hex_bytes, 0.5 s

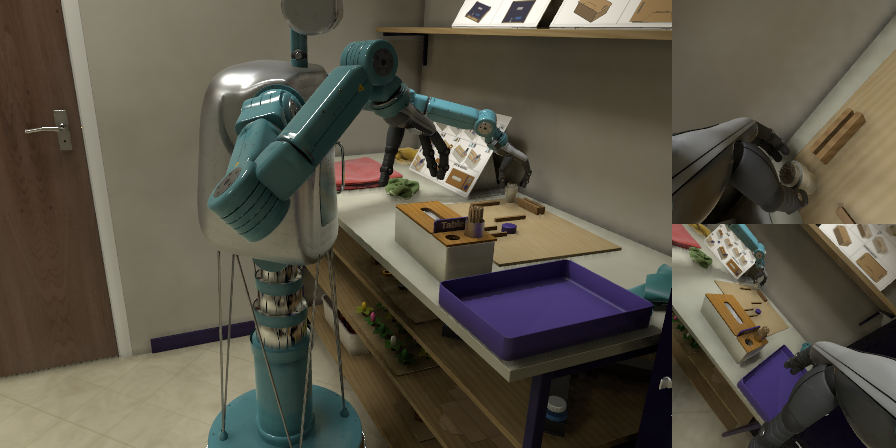R 131 252 934, 0 100 0, 86 1 51, 96, tips 15 -12 123, 21 106 124, 4 106 125. L 567 483 1690, 1 100 0, -98 1 -18, 54, tips 15 -12 125, 21 -81 126, 4 -81 126. Base. Camera 1375, 0 34 94, 100 0 0

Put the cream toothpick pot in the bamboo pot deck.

8008008008008008000008008008008008008008008008007FB80585F80080080074C8007D8800800821800800821800800800800
